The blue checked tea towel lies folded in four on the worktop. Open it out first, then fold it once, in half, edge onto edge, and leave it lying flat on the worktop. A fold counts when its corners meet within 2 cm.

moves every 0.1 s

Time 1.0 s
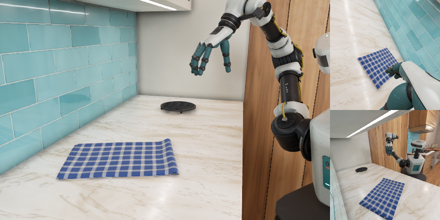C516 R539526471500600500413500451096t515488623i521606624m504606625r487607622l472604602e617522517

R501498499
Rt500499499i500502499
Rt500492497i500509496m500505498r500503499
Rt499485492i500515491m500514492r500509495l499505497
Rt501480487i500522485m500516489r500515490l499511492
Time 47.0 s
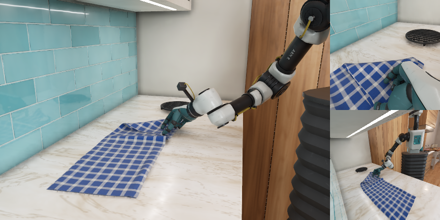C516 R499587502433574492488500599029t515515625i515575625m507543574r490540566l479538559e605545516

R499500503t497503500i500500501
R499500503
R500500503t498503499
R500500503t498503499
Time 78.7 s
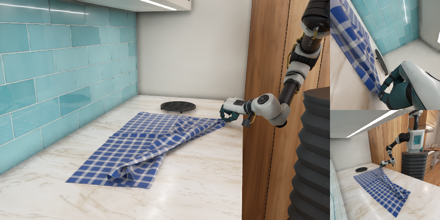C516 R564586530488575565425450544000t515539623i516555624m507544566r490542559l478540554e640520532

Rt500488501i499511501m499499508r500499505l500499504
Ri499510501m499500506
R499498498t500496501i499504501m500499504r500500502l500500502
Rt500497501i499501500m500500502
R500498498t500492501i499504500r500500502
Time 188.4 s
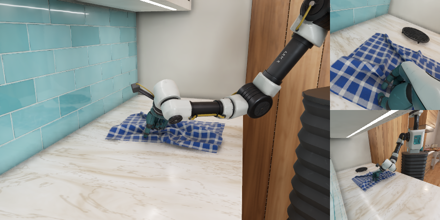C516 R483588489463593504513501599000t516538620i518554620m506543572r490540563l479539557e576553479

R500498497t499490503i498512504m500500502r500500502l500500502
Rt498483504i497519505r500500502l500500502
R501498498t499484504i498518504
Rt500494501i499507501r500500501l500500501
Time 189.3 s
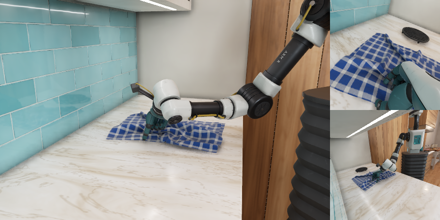C516 R483587488463593504513501599024t515520625i515575626m507543574r490540566l479539559e576553478

R501499497t500497500
R500499497t500496500i500506499
R500499497i500505499
R501497497
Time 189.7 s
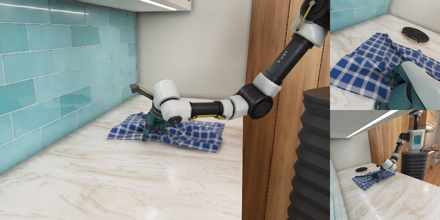C516 R483587487463593504513501599031t515516625i515581625m507543574r490540566l479539559e576553477

R501487498500499502500
R502476499500498504500i500499501
R504465500500497506500i500497501
R509461500500496507500i500496501
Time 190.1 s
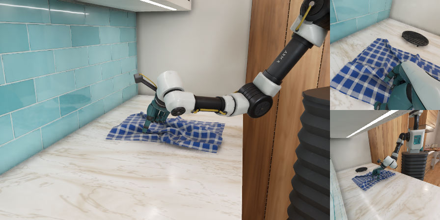C516 R484577487457590503509501600031t515516625i514580626m507543574r490540566l479539559e577553480

R519463501500496506500
R530470501501496505500
R536480501501496504500
R536488502501496503500
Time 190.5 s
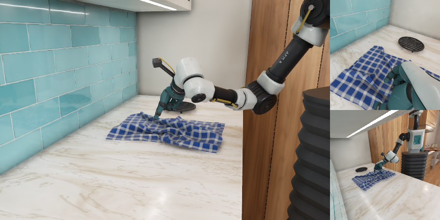C516 R495567487451587501503501600030t515516625i514578626m507543574r490540566l479539559e584553491

R533493501501497501500
R527495501501498501500
R516497499
hold
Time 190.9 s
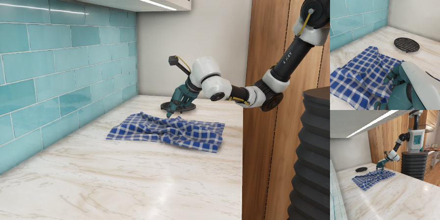C516 R504565488449586500501500600030t515516625i514578626m507543574r490540566l479539559e593553499

hold
hold
hold
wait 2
R500499499
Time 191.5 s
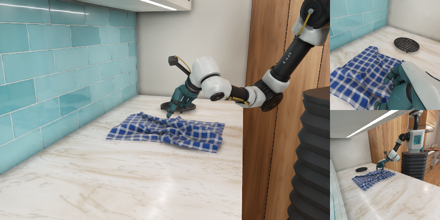C516 R504566488450586500501500600030t515516625i514578626m507543574r490540566l479539559e593553499

hold
hold
R499501500t500501500i500498500
R497508507501503500500t500502500
R495517515501506500500
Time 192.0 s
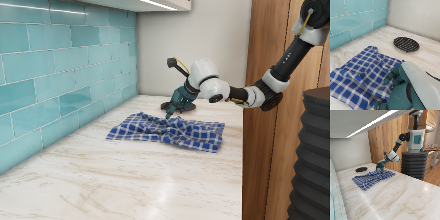C516 R503568490450587502504500600028t515517625i515576626m507543574r490540566l479539559e593552499

R494524519501507500500t500501500
R494527517501507500500
R496527511500506500500
R499525505499504500500
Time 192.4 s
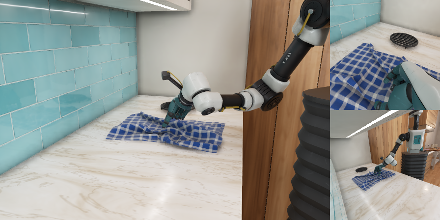C516 R501579497451587507512499599028t515517625i515576626m507543574r490540566l479539559e593552500

R500521501499503500500
R501516500
R500508499
hold
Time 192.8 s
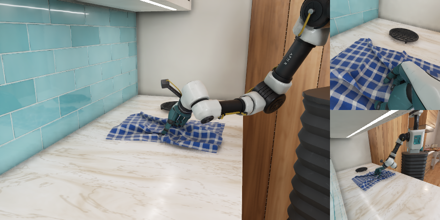C516 R501585497451587507514500599028t515517625i515576626m507543574r490540566l479539559e595554497

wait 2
Rt500503499i501495499
R501498498t500507499i501490498m500500499r500501499l500500499
Rt500505500i500496500m500500501r499500500l501500500
R500498498i500497500m500501500
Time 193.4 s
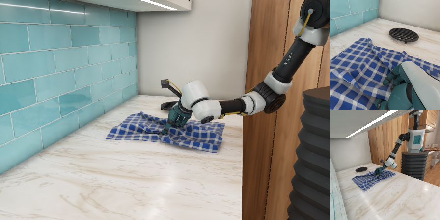C516 R501585497451587507514500599019t515522624i515569625m507543573r490540565l479539559e595554497

Rt501509498i501491498m500500498r500500498l500500499
Rt501517496i502482495m500500497r500500497l500500497
Rt501512497i502488497m500500497
Rt500510498i501491498m500500497r500500497l501501497
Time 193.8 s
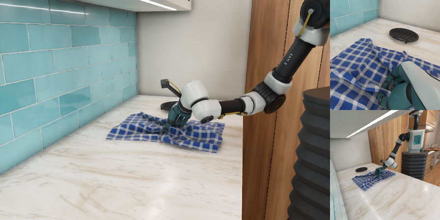C516 R501585497451587507514500599000t516536621i517556621m507543571r490540563l479539557e595554497

Rt500502500i500498500m500500497r500500497
Rt500506499i500494499m500500497l501501498
R500498498t500504500i500496500m500500497r500501497l500500498
Rt501508498i501492498m500500497l500500498
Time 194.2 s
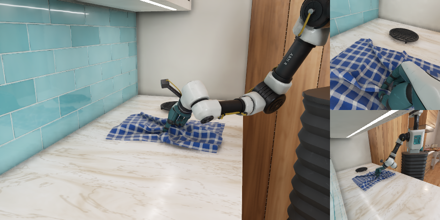C516 R501585497451587507514500599000t516538622i517554622m507543567r490540560l479540554e595554497

R500498498i501493498m500500497r500501497l500500498
Rt500504499i500496499l500501498
Rt500508498i501492498m500501498r500501498
R501498498l500501499
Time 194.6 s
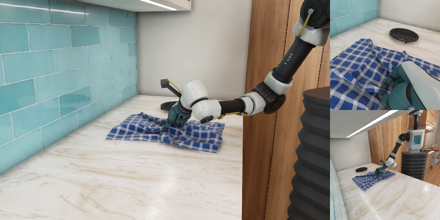C516 R501585496451587507514500599000t516538622i517553623m507544564r490541557l478541552e594554497

Rt501513496i502488496m500501499r499502499
Rt501515495i502487495
R500498499i502487494
Rt502516494i503486494
R500498498
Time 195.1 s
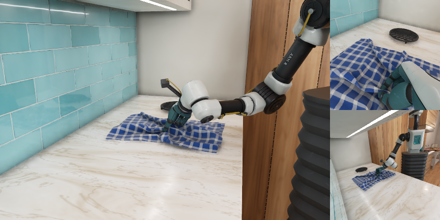C516 R501585496451587507514500599000t516538623i517552624m507545563r490543556l478541551e594554497

hold
Rt500516494i500485493
R500497499
R500494499
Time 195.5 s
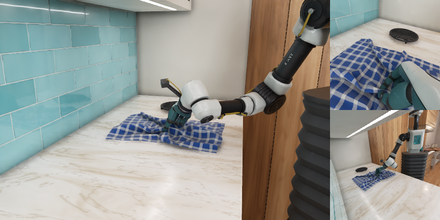C516 R501585496451587507514500599000t515539623i517552624m507545563r490543556l478541551e594554496

R500490497t502517494
R499485494
R499485493
R499491495i503484493
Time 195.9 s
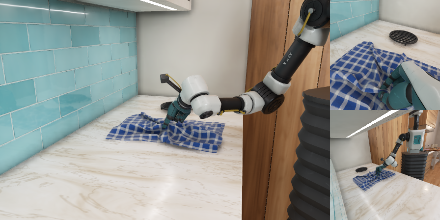C516 R500580494451587507514500599000t515539623i517553624m507545563r490543556l478541551e593554496

hold
hold
hold
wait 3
R499491495501500501500
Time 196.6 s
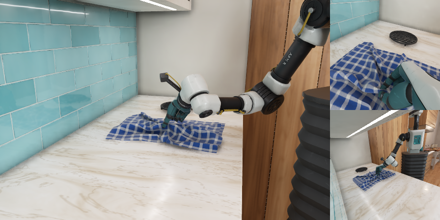C516 R500580494451587507514500599000t515539623i517553624m507545563r490543556l478541551e592554495

R498482490502500502500
R496475485502500502500
R495473482502499502500
R493475478502499502500
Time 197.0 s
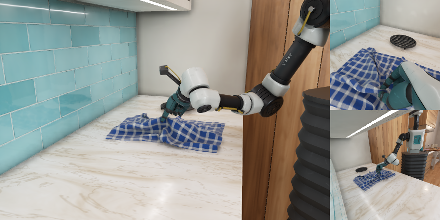C516 R498571489448585509514498599000t515539623i517553624m507545563r490543556l478541551e589556490

R492479474501499502500
R491484472499500500500
R491488472498500499500
R493491475497501498500
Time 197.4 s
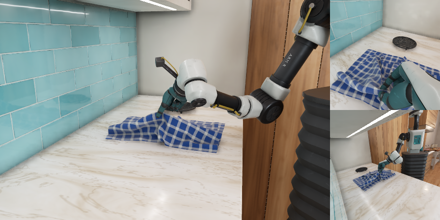C516 R495565479448585508513499599000t515539623i517553624m507545563r490543556l478541551e584557476

R495493480498501497500
R497495489
R499498496499500499500
R501499499
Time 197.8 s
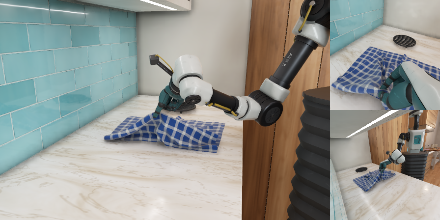C516 R493564474451587507514500599000t515539623i517553624m507545563r490543556l478541551e581557469

hold
R502498499
hold
hold
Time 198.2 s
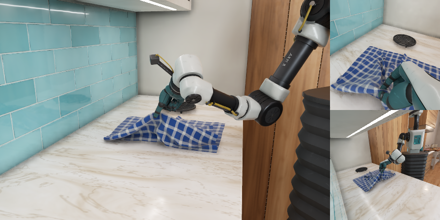C516 R493564474451587506514501599000t515539623i517553624m507545563r490543556l478541551e581557470

hold
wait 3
R499500493500500501500
R497503485500499502500
R495506478500499502500
